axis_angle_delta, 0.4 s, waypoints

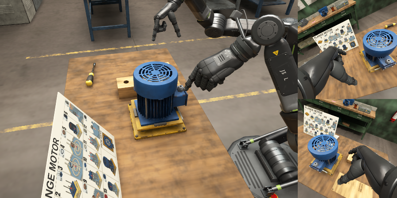R 651 -171 302, -9 41 -91, 98 17 -2, 69, tips 15 -11 123, 15 104 124, 6 43 74, -10 40 66, -21 39 60. L 591 193 304, 3 -26 -96, -98 -17 1, 69, tips 15 10 123, 16 -104 124, 6 -44 74, -10 -41 66, -21 -39 60. Base. Camera 804 723 702, -6 -77 -64, -100 10 -1

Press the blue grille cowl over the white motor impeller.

done
